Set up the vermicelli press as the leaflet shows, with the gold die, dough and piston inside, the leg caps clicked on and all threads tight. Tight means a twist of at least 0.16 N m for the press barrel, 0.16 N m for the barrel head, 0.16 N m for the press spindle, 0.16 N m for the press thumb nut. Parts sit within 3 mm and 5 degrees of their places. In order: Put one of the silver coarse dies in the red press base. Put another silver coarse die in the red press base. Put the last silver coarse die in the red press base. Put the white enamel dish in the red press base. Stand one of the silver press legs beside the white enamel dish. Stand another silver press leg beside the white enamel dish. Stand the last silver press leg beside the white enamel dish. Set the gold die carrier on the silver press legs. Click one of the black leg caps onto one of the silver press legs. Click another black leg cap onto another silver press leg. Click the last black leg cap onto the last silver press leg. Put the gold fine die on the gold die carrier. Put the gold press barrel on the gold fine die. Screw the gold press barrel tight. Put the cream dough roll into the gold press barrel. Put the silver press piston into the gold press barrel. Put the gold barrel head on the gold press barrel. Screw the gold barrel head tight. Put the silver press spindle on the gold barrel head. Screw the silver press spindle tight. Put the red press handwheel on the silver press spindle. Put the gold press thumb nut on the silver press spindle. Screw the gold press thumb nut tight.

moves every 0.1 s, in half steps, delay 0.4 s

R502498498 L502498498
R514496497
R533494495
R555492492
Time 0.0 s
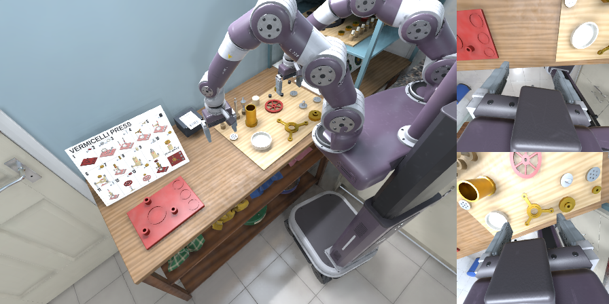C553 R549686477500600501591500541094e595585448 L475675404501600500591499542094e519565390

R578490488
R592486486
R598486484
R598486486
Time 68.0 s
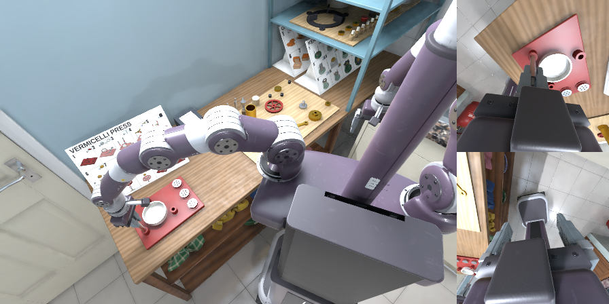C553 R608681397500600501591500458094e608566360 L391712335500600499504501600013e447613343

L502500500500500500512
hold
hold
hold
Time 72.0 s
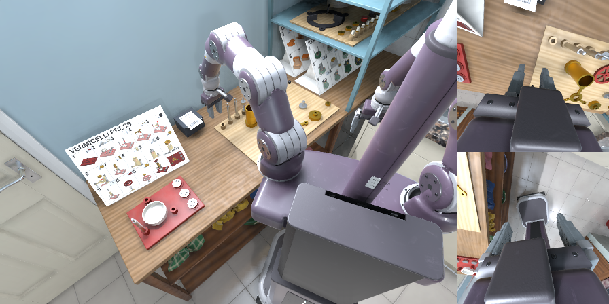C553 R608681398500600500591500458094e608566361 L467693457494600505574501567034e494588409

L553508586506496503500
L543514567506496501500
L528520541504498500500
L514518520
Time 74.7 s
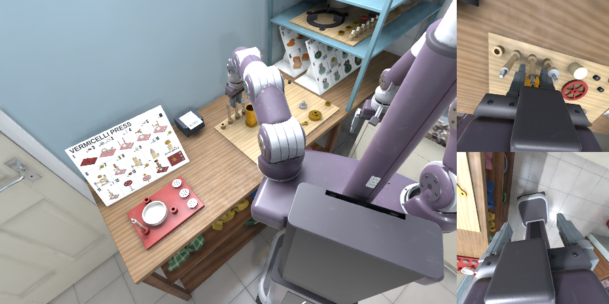C553 R608681398500600500591500458094e608566360 L486713488492599509571500570031e504617427

hold
hold
hold
hold
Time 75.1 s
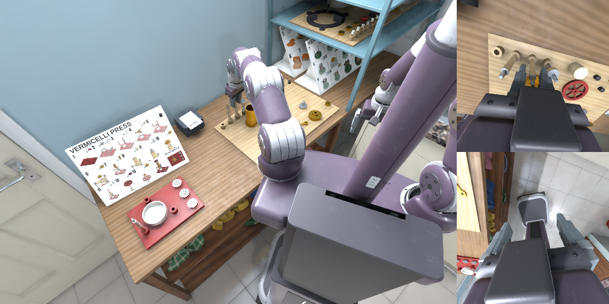C553 R608681398500600500591500458094e608566360 L486713488492599509572500569013e504617427

L500482496
L500464496
L500452498
L500446496
L497430494500506500500
L493416489500514500500
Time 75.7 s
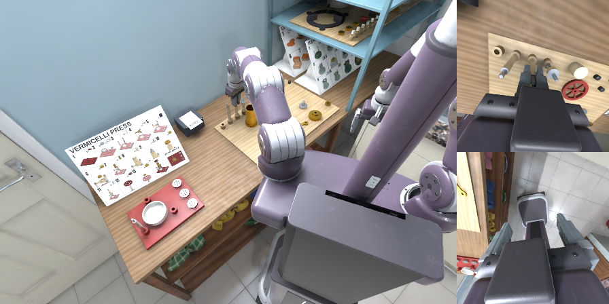C553 R608681398500600500591500458094e608566360 L486711488492599509572500569013e504614426

L490402483500518500500
L486396476500520502500
L481398472498518502500
L475408467498516500500
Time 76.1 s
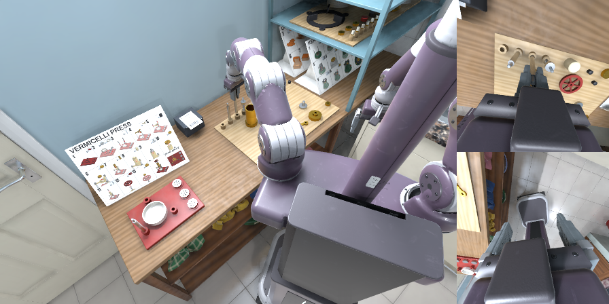C553 R608681398500600500591500458094e608566360 L486698487492599509574500567013e504603423

L468438458498512500500
L459470449498506500500
L448496436500504500500
L440508423500504500500
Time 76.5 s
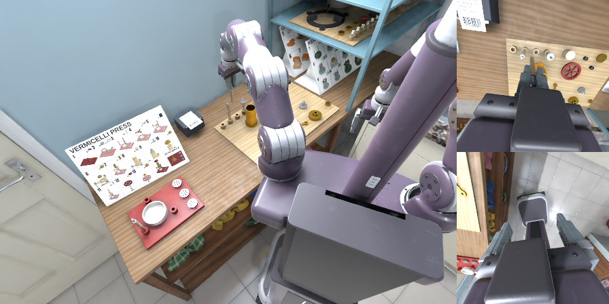C553 R608681398500600500591500458094e608566360 L481675482493599511584500555013e503587415

L435514415
L435516415
L432516416498492502500
L432516416498484502500
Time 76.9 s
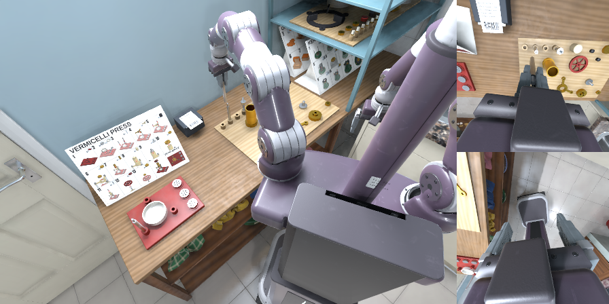C553 R608681398500600500591500458094e608566361 L472672471494599511586499551013e497581407

L432518416500478500500
L433520415500474500500
L433518415500474502500
L433518415498474502500
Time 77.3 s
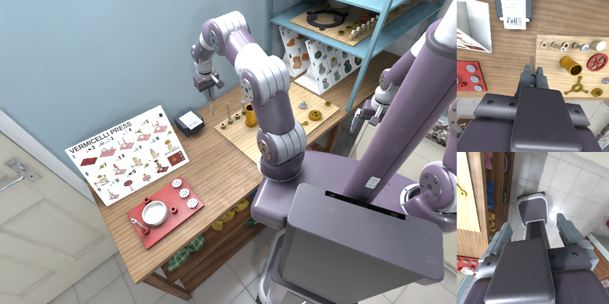C553 R608681398500600500591500458094e608566361 L457676453493599511584500554013e490578399

L433518415498472500500
L432518416500472500500
L431518414500474502500
L433516415498476502500
